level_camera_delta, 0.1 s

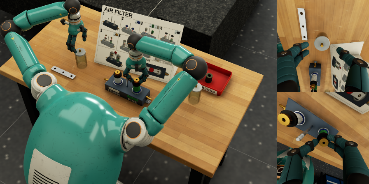R -9 1370 1216, 0 100 0, 100 0 9, 23, tips 0 -20 145, 12 19 146, -12 20 146. L -291 1350 1429, 1 100 0, 50 0 86, 74, tips 0 46 146, 12 -45 146, -12 -45 146. Base. Camera 2337, 0 77 64, 100 0 0

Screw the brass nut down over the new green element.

R500500499500441500509t500496501i500506500m500505500 L500500500500500500501t500500500i500499500m500500500 B500500500
